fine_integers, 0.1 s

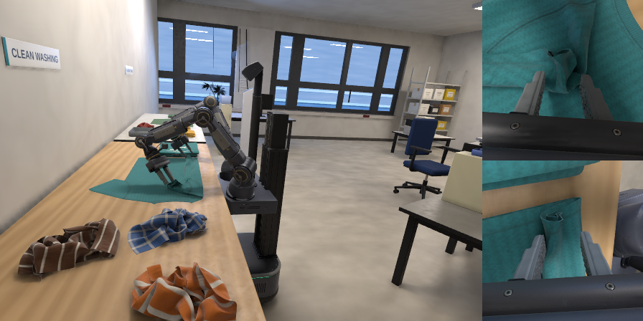R 340 -253 844, -58 0 -81, -81 0 58, 40. L 441 229 841, -54 35 -77, 54 84 0, 40. Base. Camera 376 1491 1318, -21 -94 -28, -98 20 7
33962,-25308,84442,18669,-18605,-6020,3961,44051,22871,84135,-6944,-23601,-2538,3969,0,0,0

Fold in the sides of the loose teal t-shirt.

35787,-25292,86692,18709,-18638,-5987,4261,45820,21910,86352,-6995,-23710,-2482,4319,19,-1,0
